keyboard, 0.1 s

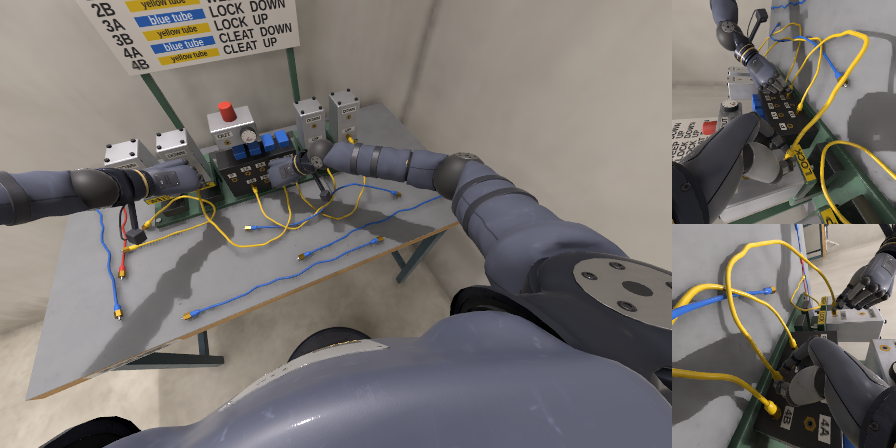R -172 546 496, -24 79 56, -92 0 -40, 0, tips 15 38 123, 16 60 126, 7 45 63, -10 43 56, -22 42 51. L -378 460 408, -24 74 63, -94 -1 -35, 1, tips 16 -35 124, 16 -56 125, 7 -45 63, -10 -43 56, -22 -42 51. Base. Camera 601, 0 85 53, 100 0 0

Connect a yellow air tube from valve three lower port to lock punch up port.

R> r1 w2 L> a1 w2 x1
